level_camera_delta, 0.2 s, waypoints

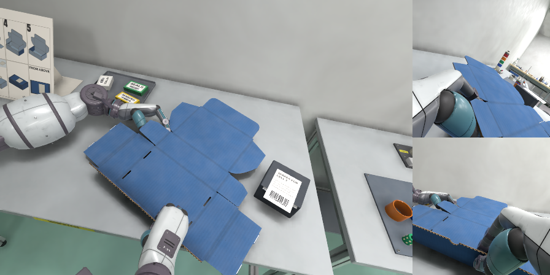R -45 540 198, -20 87 45, 53 -29 80, 0, tips 21 47 153, 28 64 154, 6 64 152. L -77 567 494, 62 43 -66, -76 10 -64, 6, tips 21 -45 153, 30 -71 155, 6 -71 154. Base. Camera 599, 9 74 67, 99 -13 0

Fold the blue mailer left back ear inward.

R500507499501500499500t511529488i501480491m500496498 L500501500500500500500t500500501i500500499m500499500 B500500500
